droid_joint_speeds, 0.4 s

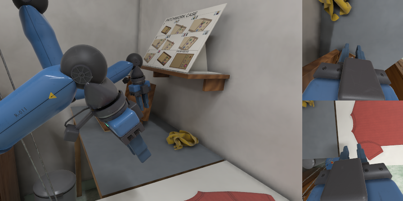R joints 11 -9 137 17 -99 -26, 440 -219 203, 49 20 -85, 38 -93 0, 28. L joints 4 11 112 -3 -109 -67, 528 259 171, 25 7 -97, -84 -47 -25, 24. Torso joints 708. Base. Camera 377 -598 420, 21 95 -24, 98 -20 6

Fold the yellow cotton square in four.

[-0.01, 0.01, 0.01, -0.01, -0.02, 0.01, 0.71, 0.01, 0.01, 0.01, 0.00, -0.01, 0.00, 0.75, -0.015, 0.000, 0.000, 0.002]
